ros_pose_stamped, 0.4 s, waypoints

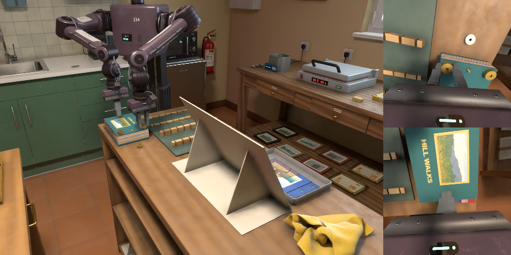R 467 83 69, 11 13 -99, 77 -64 0, 0. L 541 255 70, 0 0 -100, 84 -54 0, 25. Base. Camera 1550 837 603, -85 -30 -43, -33 94 0
right_pose: {position: {x: 0.4667, y: 0.0831, z: 0.0687}, orientation: {x: -0.902, y: -0.422, z: -0.077, w: 0.036}}
right_gripper: {position: 0.0000}
left_pose: {position: {x: 0.5410, y: 0.2546, z: 0.0701}, orientation: {x: 0.878, y: 0.478, z: -0.001, w: 0.002}}
left_gripper: {position: 0.0248}
base: {forward: 0.0000, left: 0.0000, turn_left: 0.000}

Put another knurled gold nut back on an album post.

left_pose: {position: {x: 0.5414, y: 0.2549, z: 0.0701}, orientation: {x: 0.878, y: 0.478, z: -0.001, w: -0.002}}
left_gripper: {position: 0.0399}
base: {forward: 0.0002, left: -0.0001, turn_left: 0.000}
